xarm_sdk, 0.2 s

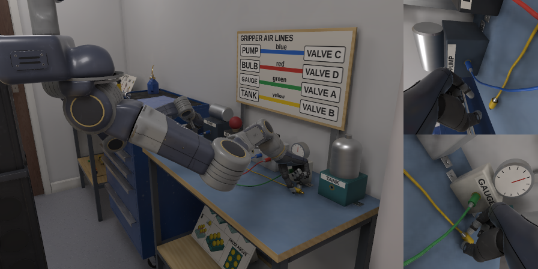R 677 -239 15, 4 -38 -93, 99 10 0, 5, tips 15 33 125, 15 62 126, 6 44 74, -10 41 66, -21 39 60. L 624 376 62, -4 70 -71, -100 -6 0, 15, tips 15 -26 124, 15 -67 126, 7 -43 74, -10 -40 66, -21 -39 59. Base. Camera -54 -874 495, 49 82 -30, 86 -52 -2
right.set_servo_cartesian([677.3, -239.1, 15.4, 179.8, 22.2, 95.8])
right.set_gripper_position(46)
right.move_thumb(14.6, 32.8, 124.7)
right.move_index(15.2, 62.2, 126.0)
right.move_middle(6.3, 43.8, 74.0)
right.move_ring(-10.0, 40.6, 66.4)
right.move_little(-21.1, 38.8, 59.9)
left.set_servo_cartesian([624.1, 376.1, 62.4, -180.0, 44.7, -86.8])
left.set_gripper_position(130)
left.move_thumb(15.1, -25.5, 124.5)
left.move_index(15.5, -67.3, 125.7)
left.move_middle(6.6, -43.1, 74.2)
left.move_ring(-9.6, -40.4, 65.6)
left.move_little(-21.2, -39.2, 59.3)
base.move(0.0, 0.0, 0.0)

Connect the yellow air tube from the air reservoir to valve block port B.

right.set_servo_cartesian([677.1, -239.5, 14.3, 179.9, 22.1, 95.9])
right.set_gripper_position(0)
right.move_thumb(15.0, 36.4, 124.7)
right.move_index(16.2, 56.2, 125.8)
right.move_middle(6.2, 43.9, 74.1)
right.move_ring(-10.1, 40.6, 65.9)
right.move_little(-20.8, 38.7, 60.0)
left.set_servo_cartesian([624.0, 375.9, 62.4, -180.0, 44.7, -86.8])
left.move_thumb(15.1, -25.8, 124.6)
left.move_index(15.3, -67.1, 125.4)
left.move_middle(6.6, -43.1, 74.3)
left.move_little(-20.9, -39.2, 59.5)
